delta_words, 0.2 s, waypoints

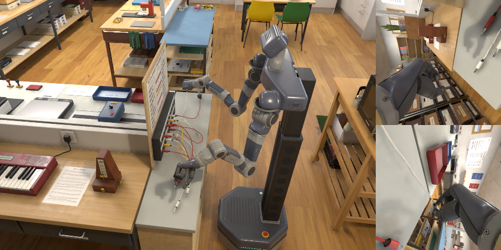R -13 1143 1935, -3 68 73, -100 -4 0, 1, tips 14 35 124, 16 59 125, 7 45 63, -10 42 56, -22 41 51. L -40 1034 901, -33 71 -62, 89 0 -46, 13, tips 15 -27 125, 16 -67 125, 6 -44 74, -10 -40 66, -21 -39 60. Base. Camera 1222, 0 61 79, 100 1 0

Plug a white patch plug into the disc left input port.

R left 3 up 52 near 9 tipaway 2 ccw 6 tipright 1 close 1t502513496i502488496m500500500r499501500l500500500 L left 3 down 9 away 50 tipaway 0 open 1i500500500m500500500r500500500l500500500 B500500500
